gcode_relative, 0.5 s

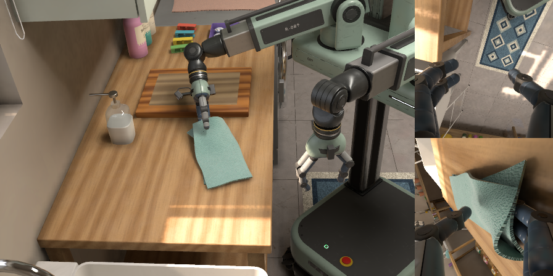R 552 -276 46, 41 67 -62, -32 -53 -78, 34, tips 0 -26 145, 12 25 147, -12 25 146. L 558 199 147, 0 0 -100, -85 53 0, 70, tips 0 44 146, 12 -43 147, -12 -43 146. Camera 1302 800 1051, -45 -64 -62, -77 63 -9

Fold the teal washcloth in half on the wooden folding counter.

T1 G91 G1 X-2.6 Y-3.3 Z-0.9 A0.0 B0.0 C0.0 S34.4
